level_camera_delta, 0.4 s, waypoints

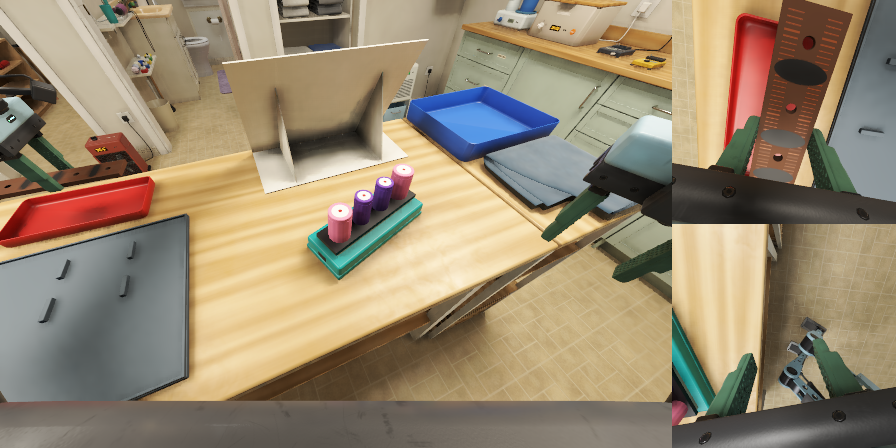R 279 207 135, 0 100 0, 66 1 -75, 58. L -537 276 346, 1 100 0, 33 0 -94, 49. Base. Head 0 51. Camera 385, 0 77 63, 100 0 0

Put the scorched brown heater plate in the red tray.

R500500500 L475498504500500501490
